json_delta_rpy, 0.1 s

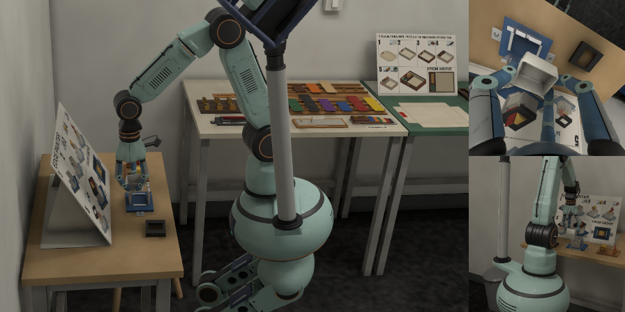R 347 135 105, -7 3 -100, -13 99 4, 45, tips 0 -57 149, 13 12 147, -13 12 147. Base. Camera 58 1766 1070, 0 -89 -46, -100 -4 8

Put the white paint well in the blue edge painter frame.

{"arm": {"position": {"x": -3.3, "y": -11.6, "z": -1.6}, "rotation": {"roll": -0.4, "pitch": 0.1, "yaw": 1.1}, "grip": 0.22}}
